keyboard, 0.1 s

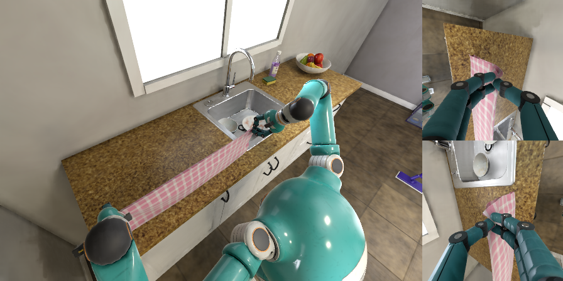R 218 564 582, -37 82 44, 52 57 -63, 0, tips 0 -6 146, 12 4 146, -12 3 147. L -242 562 198, -36 82 45, -52 -57 64, 0, tips 0 9 144, 12 -3 146, -12 -2 146. Camera 1722, 4 74 67, 100 -5 0

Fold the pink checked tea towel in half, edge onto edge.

R> d6 r5 s8 i1 j1 L> d6 r6 s7 i1 j1
